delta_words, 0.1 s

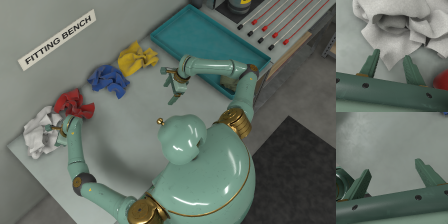R 11 1358 867, -41 91 -9, -20 0 98, 90. L -511 1534 720, -52 85 7, 14 0 99, 48. Base. Camera 2330, 1 87 49, 100 -1 0

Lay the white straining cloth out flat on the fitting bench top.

R right 0 tipaway 0 open 1 L left 5 down 8 away 2 ccw 1 B500500500
